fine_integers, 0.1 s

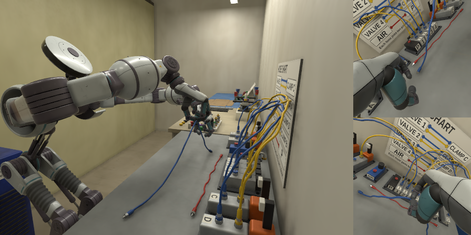R 830 -24 213, 6 0 -100, 100 -2 6, 0, tips 24 48 134, 28 67 136, 9 56 79. L 809 236 73, -1 0 -100, -90 43 1, 13, tips 24 -35 133, 26 -81 135, 9 -54 93. Base. Camera 1027 -892 433, -30 93 -22, 95 32 1
83038,-2380,21302,22114,21735,605,0,2427,4814,13359,2787,6714,13612,876,5575,7850,80912,23646,7252,16738,-26550,-85,1263,2428,-3463,13309,2590,-8125,13504,891,-5407,9318,0,0,0

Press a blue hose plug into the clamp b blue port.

82421,-2339,23566,22041,21820,540,0,2496,5561,13001,2935,5847,13116,878,5525,7876,80880,23464,7134,16741,-26545,-91,1298,2419,-3476,13257,2583,-8188,13514,892,-5410,9332,13,-5,-1
